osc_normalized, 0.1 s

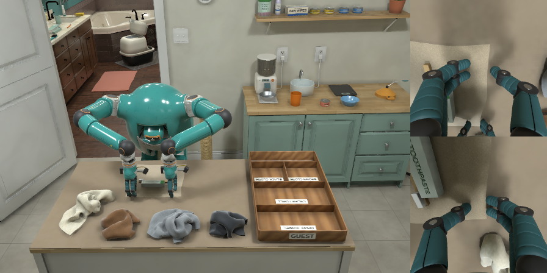R 574 -14 821, 0 0 -100, 100 3 0, 24, tips 0 -21 145, 12 20 147, -12 20 147. L 564 167 821, 0 0 -100, 100 5 0, 34, tips 0 29 146, 12 -22 147, -12 -22 147. Base. Camera 1940 464 1878, -87 -9 -48, -8 100 -3

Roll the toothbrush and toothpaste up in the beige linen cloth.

[0.000, 0.000, -0.008, 0.000, 0.000, 0.000, 0.61, 0.000, 0.000, 0.000, 0.000, 0.000, 0.000, 0.000, 0.000, 0.000, 0.000, 0.000, -0.009, 0.000, 0.000, 0.000, 0.61, 0.000, -0.028, -0.012, 0.000, 0.042, -0.012, 0.000, 0.046, -0.012, 0.000, 0.000, 0.000]
